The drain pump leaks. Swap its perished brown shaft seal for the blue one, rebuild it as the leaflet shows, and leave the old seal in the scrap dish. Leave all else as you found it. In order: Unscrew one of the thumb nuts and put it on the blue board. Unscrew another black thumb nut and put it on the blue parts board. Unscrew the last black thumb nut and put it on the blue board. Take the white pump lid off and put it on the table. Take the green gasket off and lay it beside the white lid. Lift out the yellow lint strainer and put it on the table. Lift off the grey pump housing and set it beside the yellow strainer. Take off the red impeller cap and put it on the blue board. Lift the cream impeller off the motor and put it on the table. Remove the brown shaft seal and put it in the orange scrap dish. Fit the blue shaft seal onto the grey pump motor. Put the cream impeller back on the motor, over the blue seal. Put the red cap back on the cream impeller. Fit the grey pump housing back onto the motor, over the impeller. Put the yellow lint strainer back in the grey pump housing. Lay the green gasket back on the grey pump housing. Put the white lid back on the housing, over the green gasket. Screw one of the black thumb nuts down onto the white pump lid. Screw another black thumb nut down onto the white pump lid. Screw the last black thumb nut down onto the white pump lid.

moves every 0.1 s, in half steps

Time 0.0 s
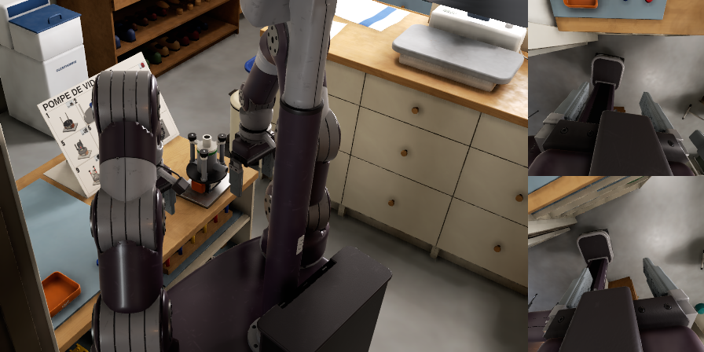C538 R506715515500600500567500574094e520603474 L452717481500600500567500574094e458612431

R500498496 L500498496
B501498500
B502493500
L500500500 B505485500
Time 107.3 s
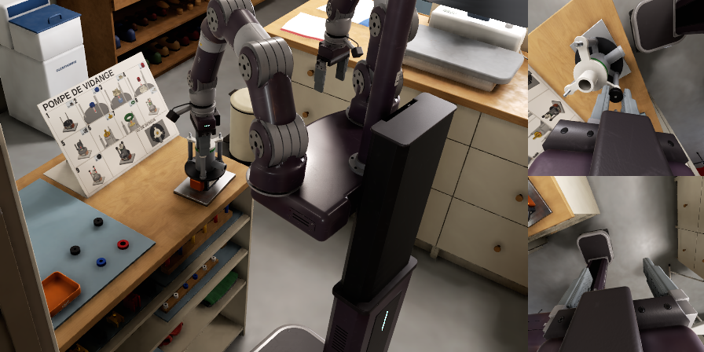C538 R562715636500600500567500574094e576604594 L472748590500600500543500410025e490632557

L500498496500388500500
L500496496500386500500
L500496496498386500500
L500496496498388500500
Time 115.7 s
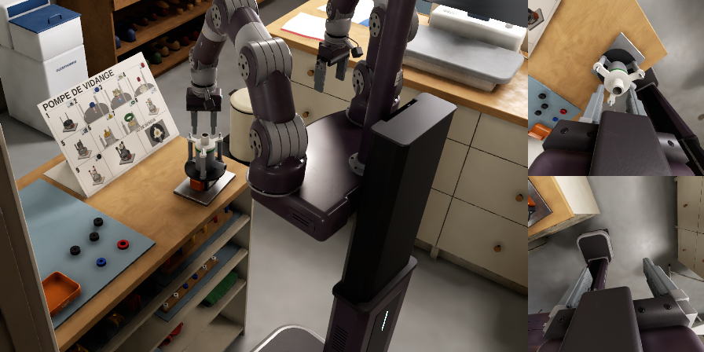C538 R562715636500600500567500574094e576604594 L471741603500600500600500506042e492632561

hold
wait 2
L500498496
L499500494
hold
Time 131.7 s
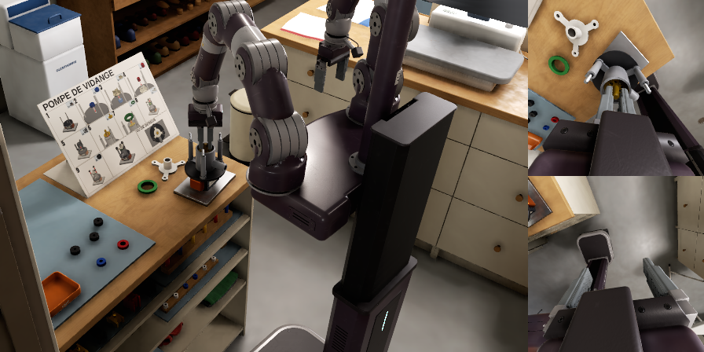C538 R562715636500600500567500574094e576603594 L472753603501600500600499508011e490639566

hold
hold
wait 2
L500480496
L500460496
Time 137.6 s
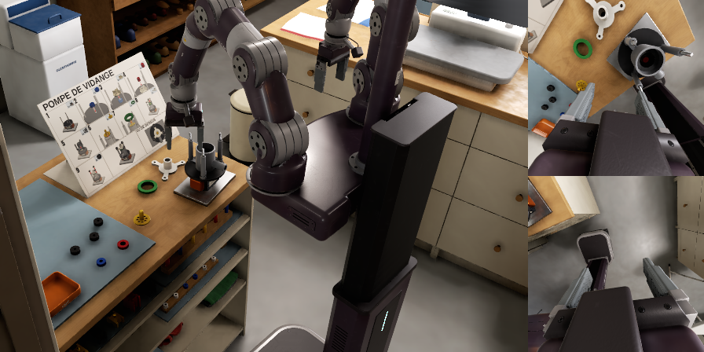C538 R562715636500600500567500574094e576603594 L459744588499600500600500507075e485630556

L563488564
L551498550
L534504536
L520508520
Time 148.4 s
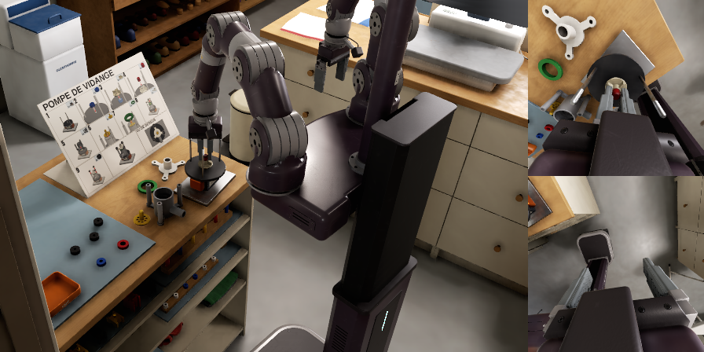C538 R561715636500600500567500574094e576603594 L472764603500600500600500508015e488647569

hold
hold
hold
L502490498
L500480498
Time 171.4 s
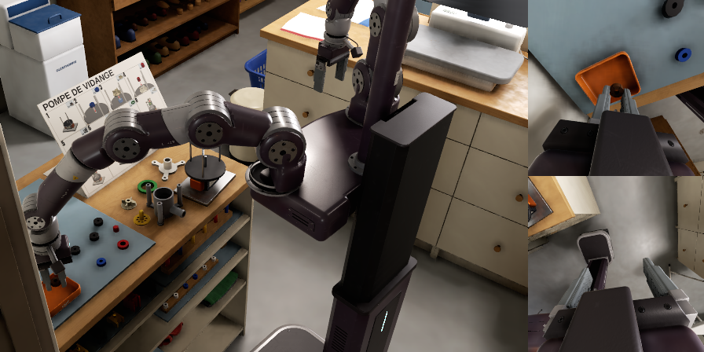C538 R561715635500600500567500574094e576604594 L392777485501600501593499538023e442672493

L490550481
L497536494
L500520498
L502510500500500502515
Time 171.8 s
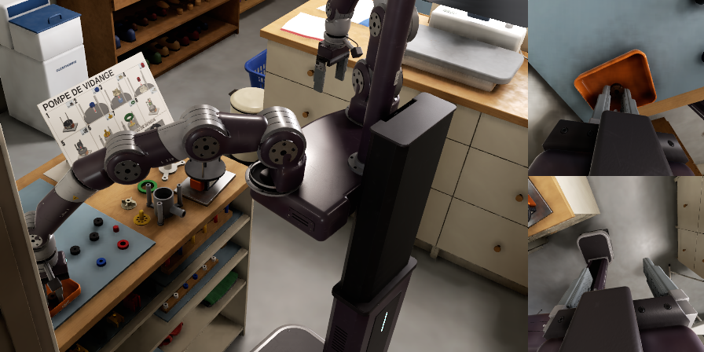C538 R561715635500600500567500574094e576604594 L390786482501600501593499538023e442683492

L504502500500500502510
L504500500
L502498500
hold
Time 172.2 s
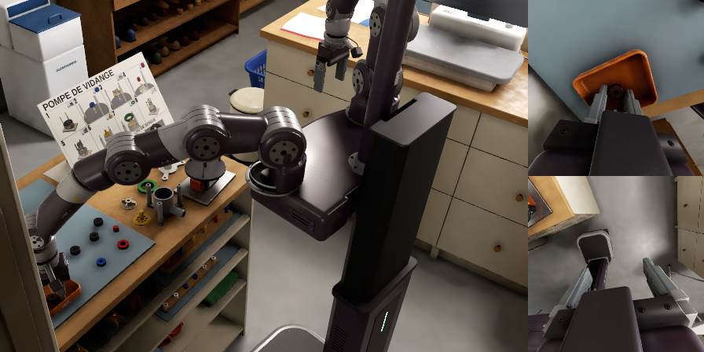C538 R561715635500600500567500574094e576604594 L391786482500600500593500538033e442683492

hold
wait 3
L504496502
hold
L504496502
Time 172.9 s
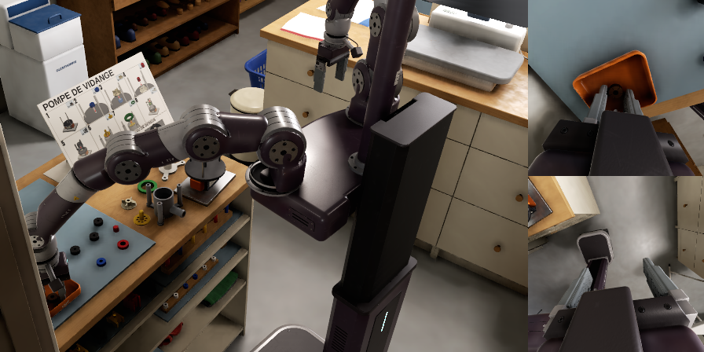C538 R561715635500600500567500574094e576604594 L391786483500600500593500538033e442683492

hold
hold
L506472503
L511448511
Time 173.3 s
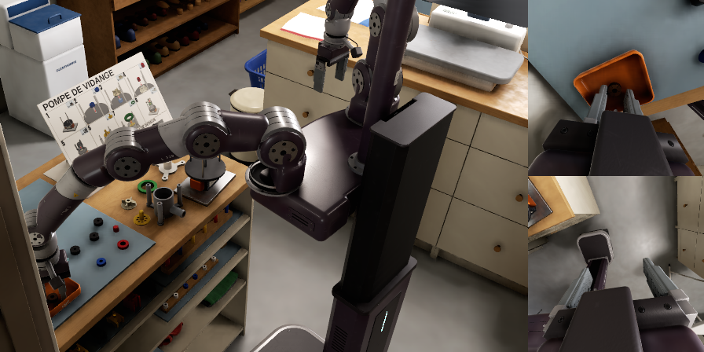C538 R561715635500600500567500574094e576604594 L391783483500600500593500538033e442680493

L524448533500506500500
L543464559500514498505
L559480579500522498500
L566490588500528500500
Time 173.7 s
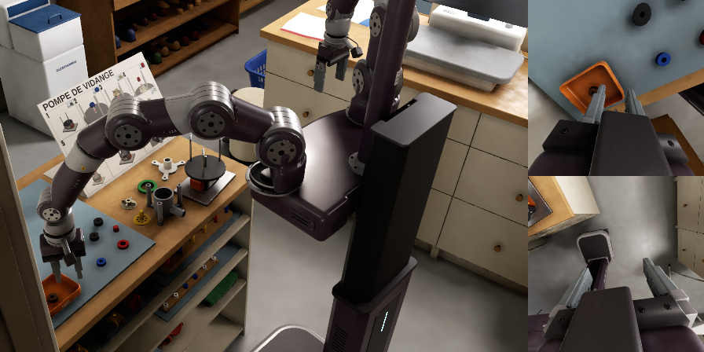C538 R561715635500600500567500574094e576604594 L400777496500600500596500527038e443666499

L568498590500530500500
L563502586500530498500
L549508564502526498500
L534512538502520498500
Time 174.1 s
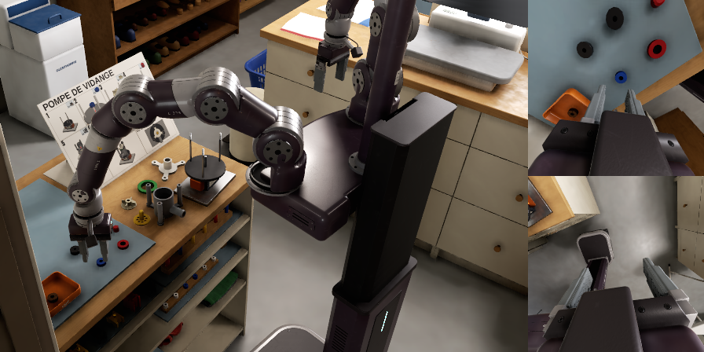C538 R561715636500600500567500574094e576604594 L411778512500600500600500507038e445660510

L516512516
L507510505500504500500
L502504500500502500500
L502500500
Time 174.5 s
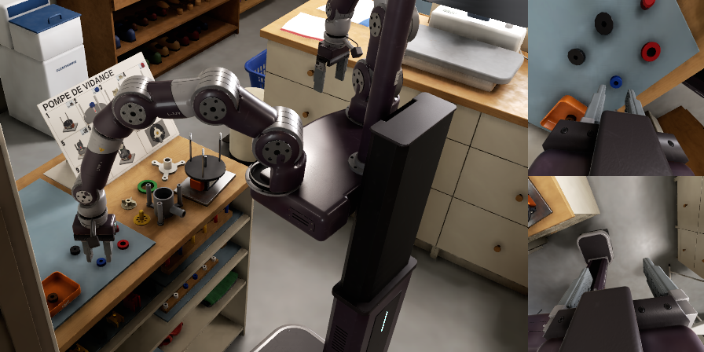C538 R561715635500600500567500574094e576604594 L412780513500600500600500504038e445661511

hold
hold
L502516504
L499532508
L497532506
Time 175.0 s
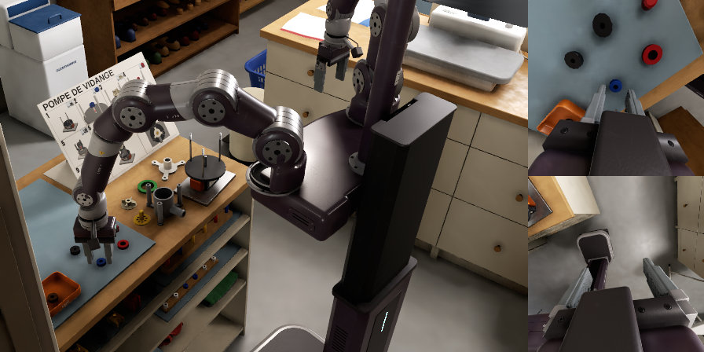C538 R561715635500600500567500574094e576604594 L412783514501600500600499504038e445665512

L498520502
L500508500
L502500498
hold
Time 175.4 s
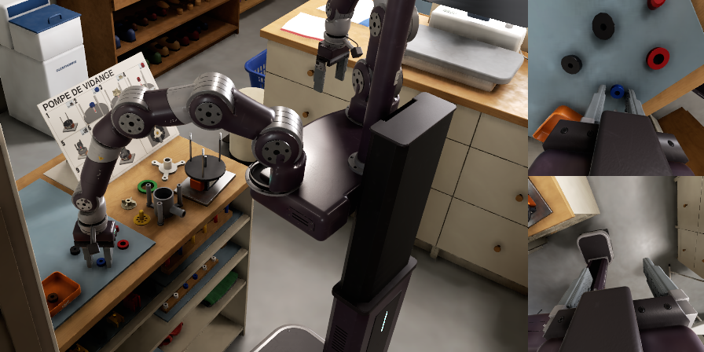C538 R561715635500600500567500574094e576604594 L411787514500600500600500504038e444668512

L502498500500500500462
hold
hold
hold
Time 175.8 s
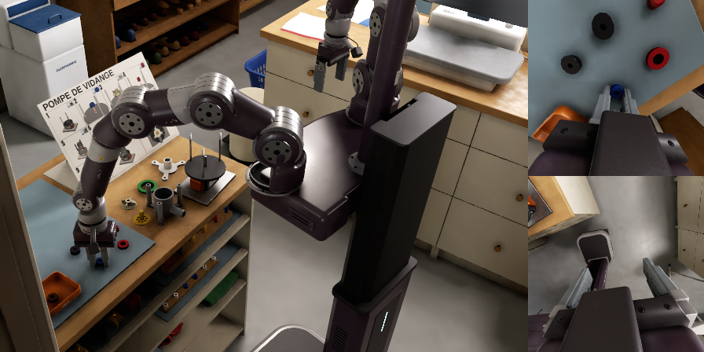C538 R561715635500600500567500574094e576604594 L411787514501600500600499504023e444668512

hold
hold
L511476511
L521454527
L538446551
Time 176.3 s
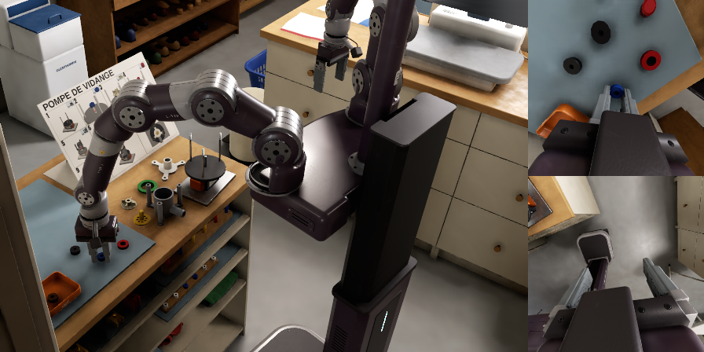C538 R561715635500600500567500574094e576604594 L412784516500600500600500504023e445663514

L554450573500498500500
L561450584
L559450583
L557450579
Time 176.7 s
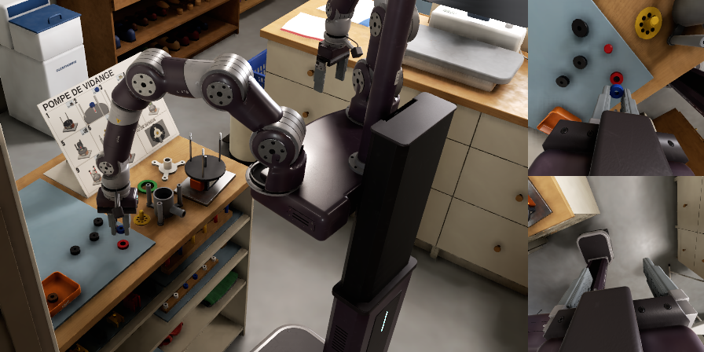C538 R561715636500600500567500574094e576604594 L424772533499600499600501505023e452651526

L556448577
L557448579
L559452581502498498500
L561452582
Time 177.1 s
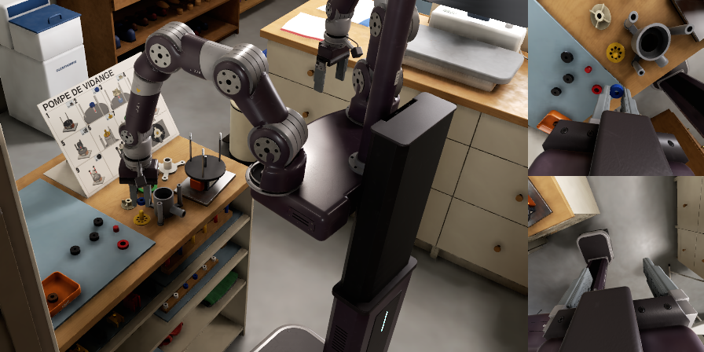C538 R561715635500600500567500574094e576604594 L434763547499600500600501505023e462640537

L563452582
L561454580
L562458578
L558460577500498498500
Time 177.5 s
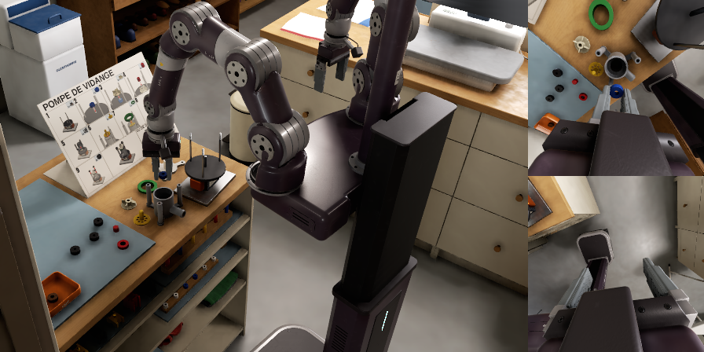C538 R561715636500600500567500574094e576604594 L447753565499600500600501506023e473633546

L558460577
L557462581
L561468585
L563476586502500498500
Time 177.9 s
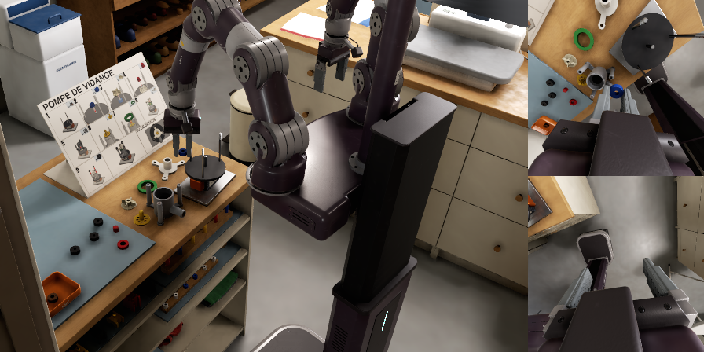C538 R561715636500600500567500574094e576604594 L460744584499600499600501507023e484629553

L565490580502498498500
L555518569
L540546553
L522564535
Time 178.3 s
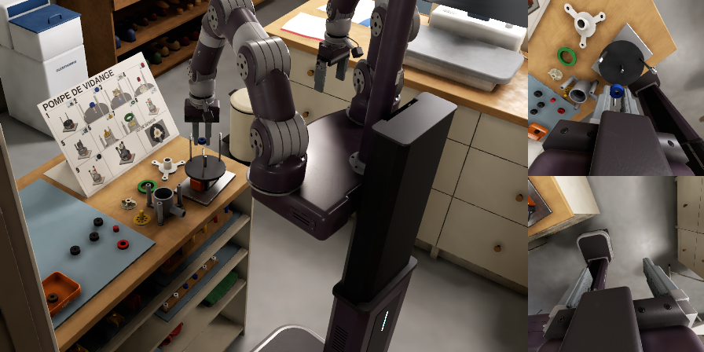C538 R562715636500600500567500574094e576604594 L471748599500600499600500508023e490634562

L510566519
L503550506
L502528500
L502512496
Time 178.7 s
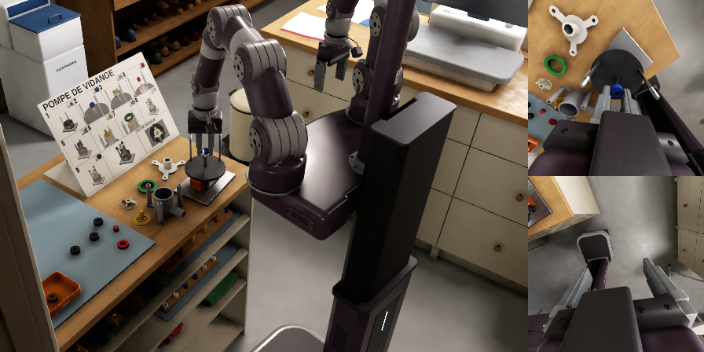C538 R561715636500600500567500574094e576604594 L472759602500600500600500508023e489643567

hold
hold
hold
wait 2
L498498496
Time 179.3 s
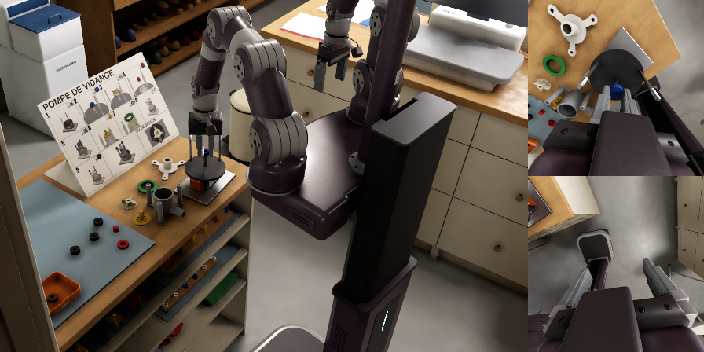C538 R562715636500600500567500574094e576604594 L472759602500600500600500507023e489643567

hold
L498500496
hold
hold
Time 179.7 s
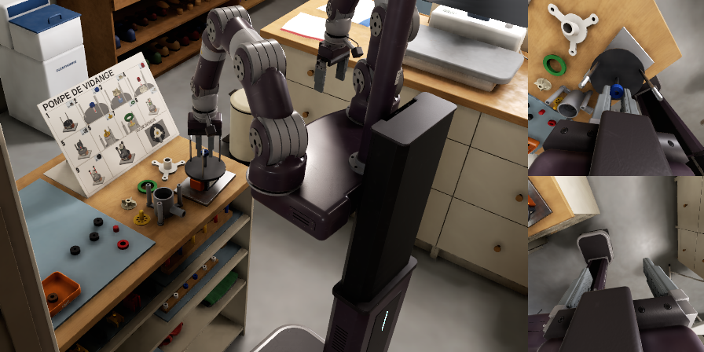C538 R562715636500600500567500574094e576604594 L472759601500600500600500508023e489643567

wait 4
L502500500
L502504502
L502506502
L500508500
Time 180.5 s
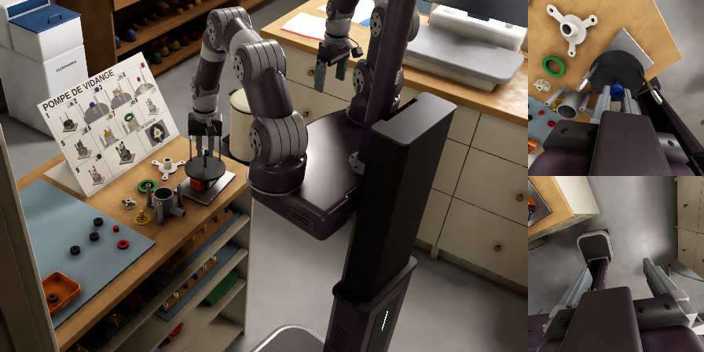C538 R562715636500600500567500574094e576604594 L472760602500600500600500508023e489644568

L500508498
L500508496
L500508496
L500510496
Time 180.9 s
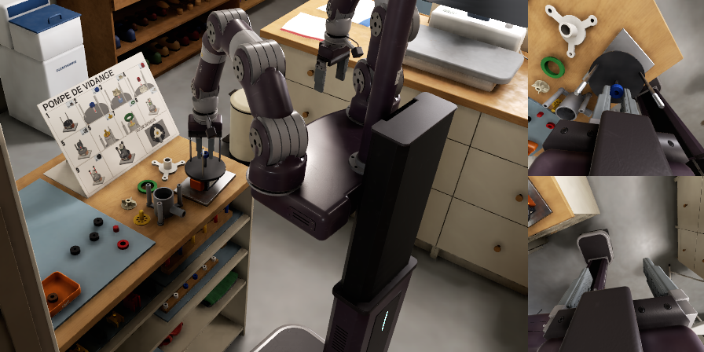C538 R562715636500600500567500574094e576604594 L472762602500600500600500507023e489645568

hold
hold
L500500498
L500492498
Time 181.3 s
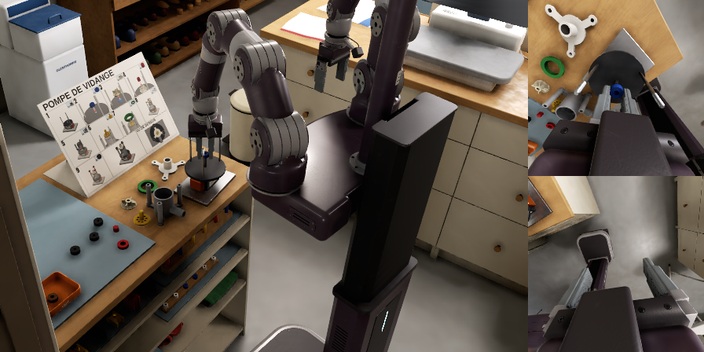C538 R562715636500600500567500574094e576604594 L472762602500600500600500508023e488645568

L500488498
L500488496
hold
L500496496
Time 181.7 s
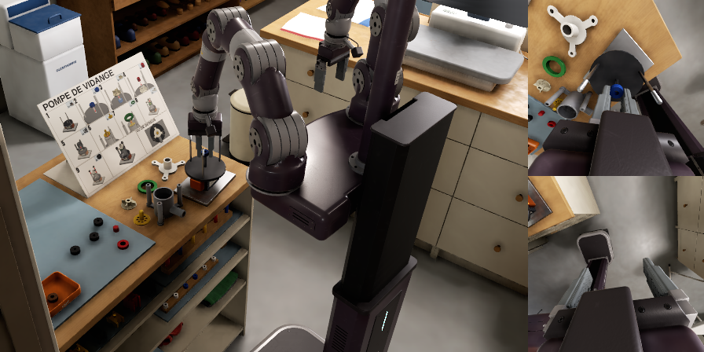C538 R562715636500600500567500574094e576604594 L472760602500600500600500507023e489644568

hold
hold
hold
hold
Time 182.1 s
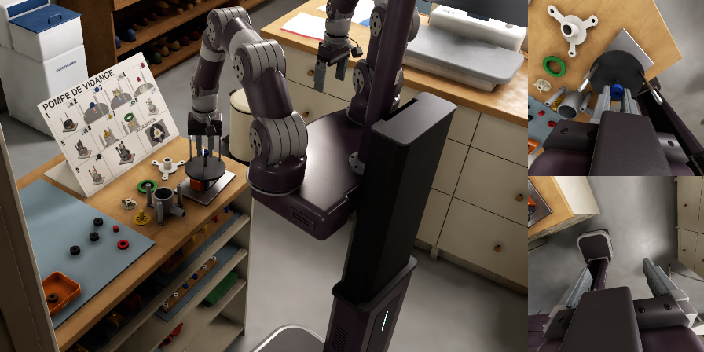C538 R562715636500600500567500574094e576604594 L472760602500600500600500508023e489644568

hold
L502498496500498500500
L502500496
L502506496
L502512496
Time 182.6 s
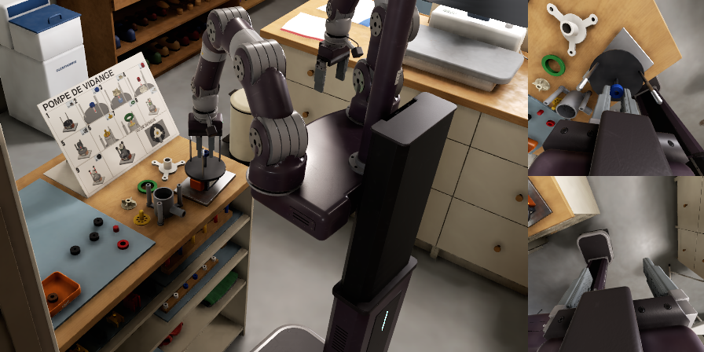C538 R562715636500600500567500574094e576604594 L472760602500600500600500508023e489644568

L502512496
L500510496
hold
hold
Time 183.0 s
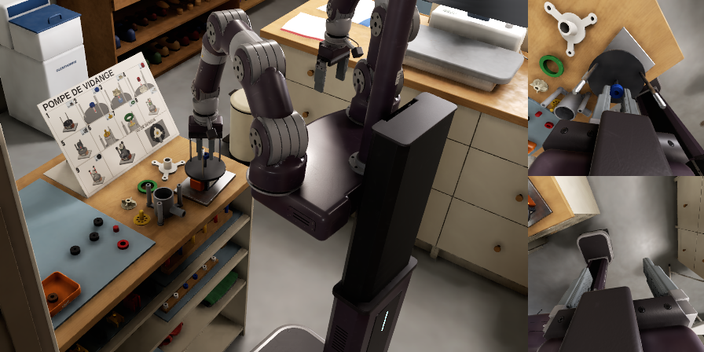C538 R562715636500600500567500574094e576604594 L472763601500600501600500508023e489646568

hold
hold
hold
hold
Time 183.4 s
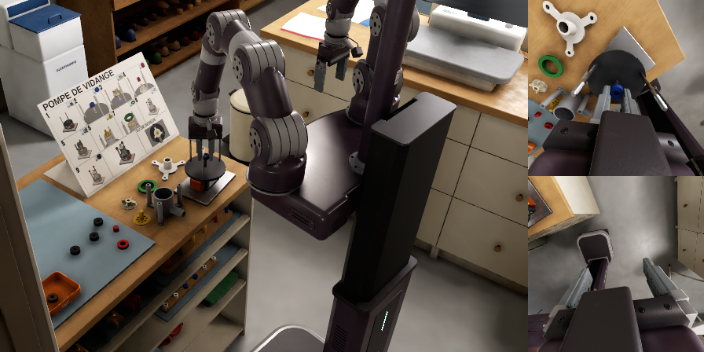C538 R562715636500600500567500574094e576604594 L472763601500600500600500508023e488646569

L502518498
L504536498
L502540498
L502530498
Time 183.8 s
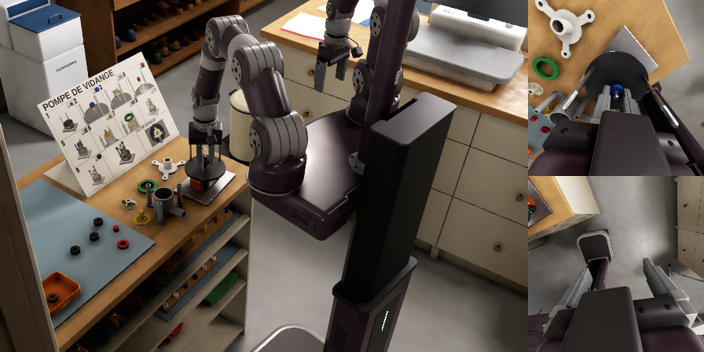C538 R561715636500600500567500574094e576604594 L472769602500600500600500508023e488651570

L500518498
L500510498502500500515
hold
hold
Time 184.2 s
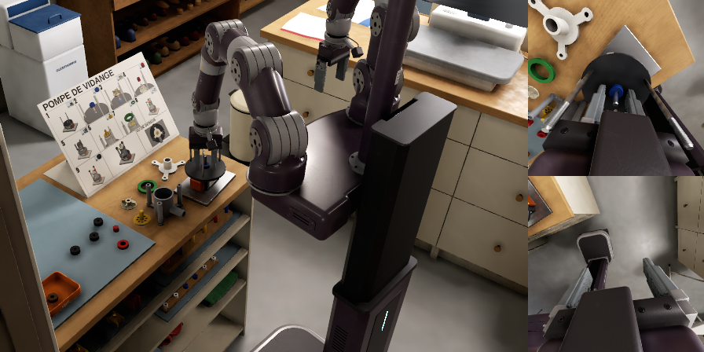C538 R562715636500600500567500574094e576604594 L473772602500600500600500508038e487653571

hold
hold
hold
L500470498
L500440498
